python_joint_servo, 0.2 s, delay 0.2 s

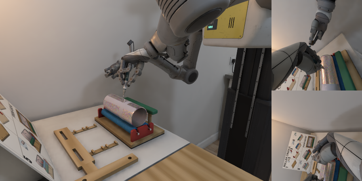R joints -8 16 -14 131 24 -50 107, 545 -163 210, 47 88 -5, 73 -42 -53, 4, tips 17 40 134, 26 60 135, 7 60 136, -11 46 60. L joints 72 28 -102 127 8 -83 76, 492 -64 179, 38 16 -91, -66 74 -14, 2, tips 17 -41 133, 26 -58 135, 6 -59 136, -11 -47 60. Torso joints 823. Base. Camera 633 617 351, -25 -93 -28, -97 26 1
right.servo_j([-0.138, 0.286, -0.244, 2.293, 0.419, -0.876, 1.876])
right.gripper.move(0.004)
right.move_thumb(0.017, 0.040, 0.134)
right.move_index(0.026, 0.060, 0.135)
right.move_middle(0.007, 0.060, 0.136)
right.move_ring(-0.011, 0.046, 0.060)
left.servo_j([1.257, 0.492, -1.786, 2.215, 0.136, -1.454, 1.325])
left.gripper.move(0.002)
left.move_thumb(0.017, -0.041, 0.133)
left.move_index(0.026, -0.058, 0.135)
left.move_middle(0.006, -0.059, 0.136)
left.move_ring(-0.011, -0.047, 0.060)
torso.move(0.823)
base.move(0.000, 0.000, 0.000)

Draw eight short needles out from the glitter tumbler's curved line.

right.gripper.move(0.000)
right.move_thumb(0.013, 0.048, 0.132)
right.move_index(0.025, 0.057, 0.134)
right.move_middle(0.007, 0.052, 0.132)
left.servo_j([1.253, 0.494, -1.788, 2.211, 0.131, -1.448, 1.324])
left.gripper.move(0.000)
left.move_thumb(0.018, -0.049, 0.130)
left.move_index(0.025, -0.053, 0.133)
left.move_middle(0.006, -0.053, 0.133)
